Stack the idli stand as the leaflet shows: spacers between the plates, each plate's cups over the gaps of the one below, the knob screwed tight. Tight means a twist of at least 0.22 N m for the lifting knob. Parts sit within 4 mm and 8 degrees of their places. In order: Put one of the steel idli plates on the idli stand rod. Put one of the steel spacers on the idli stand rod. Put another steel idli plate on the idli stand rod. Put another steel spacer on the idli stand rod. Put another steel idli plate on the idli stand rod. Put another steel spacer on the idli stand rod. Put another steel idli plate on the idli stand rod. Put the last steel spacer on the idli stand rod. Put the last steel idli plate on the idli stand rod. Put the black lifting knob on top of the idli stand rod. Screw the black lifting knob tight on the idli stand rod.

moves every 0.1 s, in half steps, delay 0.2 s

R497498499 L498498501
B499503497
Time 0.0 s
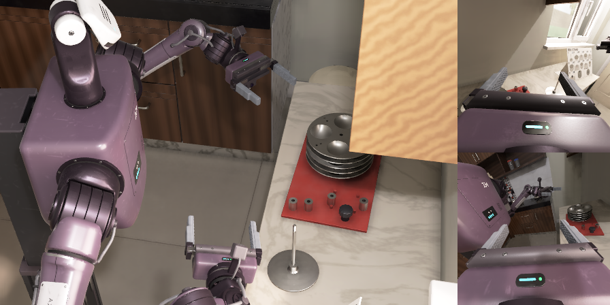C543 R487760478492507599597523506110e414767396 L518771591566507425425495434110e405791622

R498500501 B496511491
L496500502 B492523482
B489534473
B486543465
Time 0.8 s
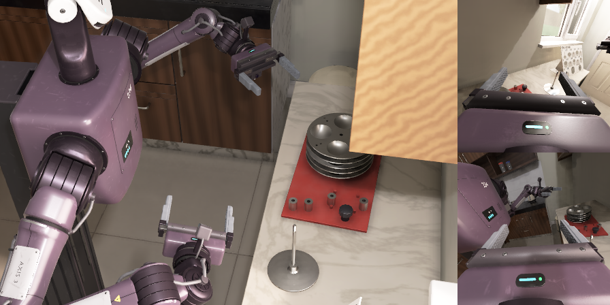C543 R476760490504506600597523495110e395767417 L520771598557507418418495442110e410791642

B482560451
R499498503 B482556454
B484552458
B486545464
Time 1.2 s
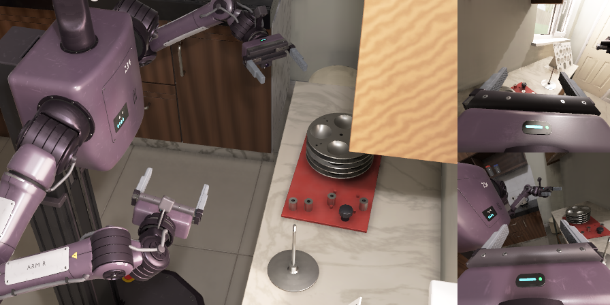C543 R464760508519506598595523480110e372767447 L524771608544507411411495455110e422791667

B488536471
B491525479
B495514488
hold
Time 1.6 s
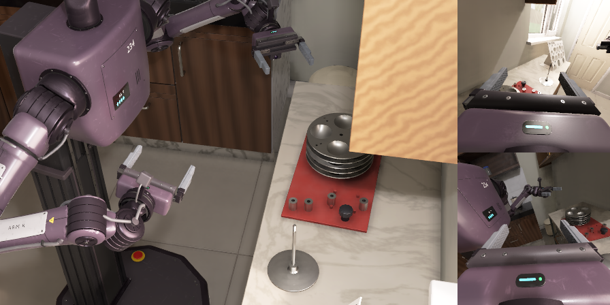C543 R456760524530507595592523469110e359767472 L528771616533507406406495467110e433791686

hold
hold
hold
hold
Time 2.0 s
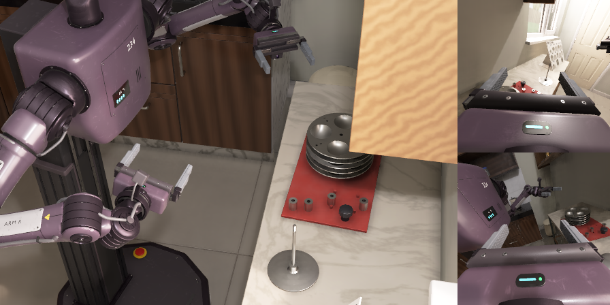C543 R455760524532506595592523468110e356767477 L528771616532507405405495468110e435791689

hold
hold
hold
hold
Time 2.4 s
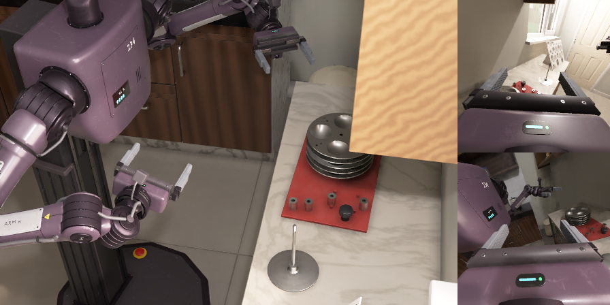C543 R455760525532507595592523468110e356767477 L528771616532507405405495468110e435791689

R516508497500500500494 L500510504495498509494
R536516493500500500481 L501520513490496517485
R549522488 L502522514488496518500
R553524486 L503520512488496518500
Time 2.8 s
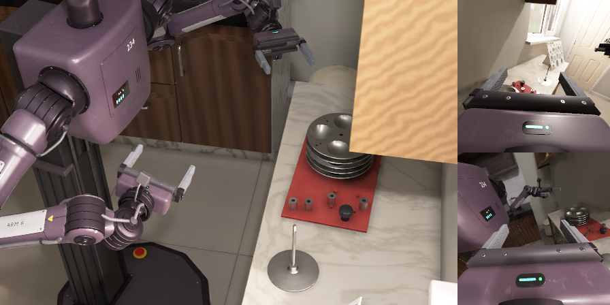C543 R457761524531506595592523468110e357766476 L528772616532506406406492467110e434791688

R553526486500502500475e535444466 L503522512489494520478
R551530483496504502500e538452471 L502522514489494520500
R552532478493508505500e544494481 L502524514488494518500
R553532477492512506490e544528492 L502524514489496520491
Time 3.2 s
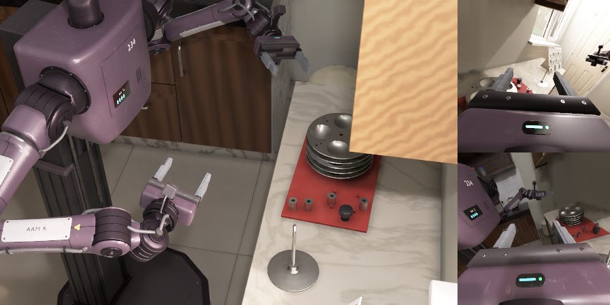C543 R468766521531506595592523468078e365756467 L529777619535503406410475465085e431793686

R552534480488514507500 L503528518486494523500
R550536479485518511493 L505536522483492527490
R543532478481522512500 L503538523482492529500
R535526474479524513494 L501536523483492531491
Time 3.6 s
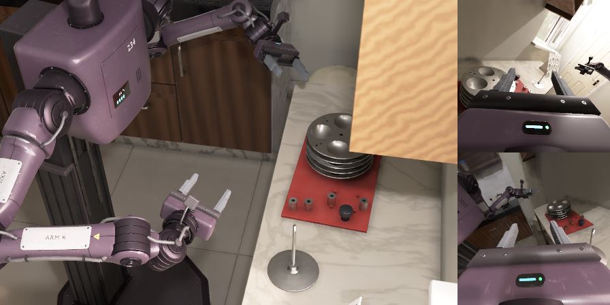C543 R482774516539516591587525458062e374757465 L530784623540499408418455465069e428795683

R527524476480524515500 L501536523483492531500
R522524475480524515496 L502538521482492529491
R520526476478526516500 L504538520482492529500
R517524478478526516495 L507536521480492530490
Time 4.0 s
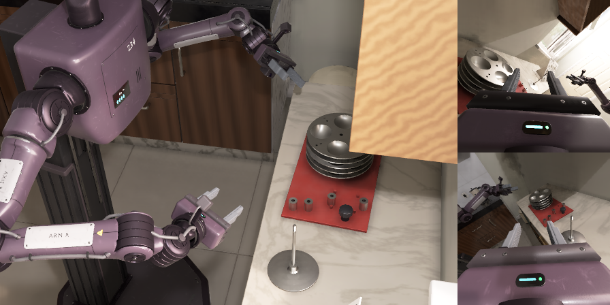C543 R490781510551533579576526440051e376757464 L531793628546497411433433468050e425796680

R513520479478524514500 L507534521480492530500
R510520478478524514497 L507536521483492531491
R508520477478526516500 L506538524483492531500
R504518479478526516497 L504538524482492529491
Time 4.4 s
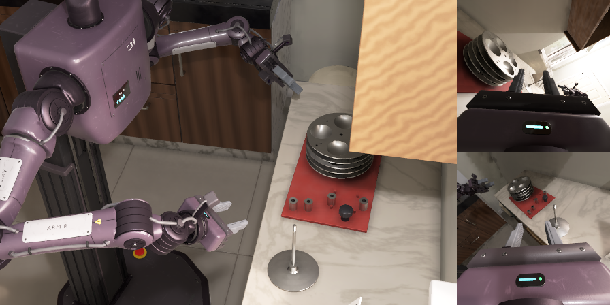C543 R494786505560551562560523423043e376755464 L533801632552495415453415476031e423798677

R500516480478524516500 L503540523482492529500e502510484
R498514479478524516497 L504540520483492531492
R498514479478526516500 L508540514483492531500
R498514479478526516497 L510540509484492529500
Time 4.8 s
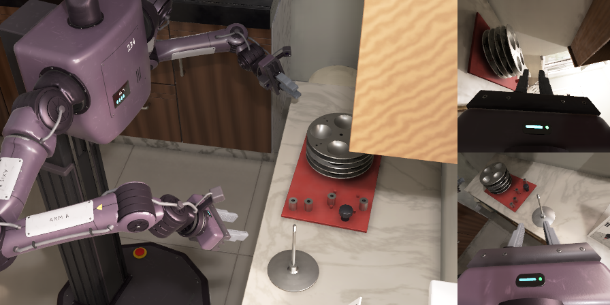C543 R495790500563567540541515410037e378755463 L534810637558497418476404487013e423800674

R496514480479524513500 L518542492486494523500
R496512480481520512500 L526540474488496518500
R496508486487514510500 L527526467494498511500
L522510471498498505503
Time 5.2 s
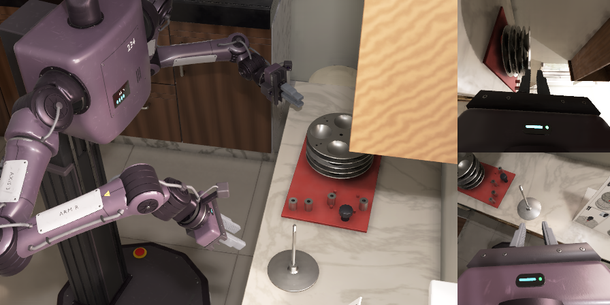C543 R495794496560578517522504403034e384757463 L538819636562499422496400498012e424802670

R496498502 L511502485
hold
hold
L498498501500500500495
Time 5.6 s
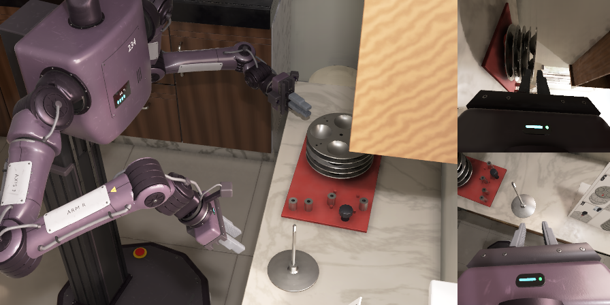C543 R495795494558581511518501402034e388758463 L542822631563500422500400500012e428804667

hold
hold
L498498501500500500505
hold
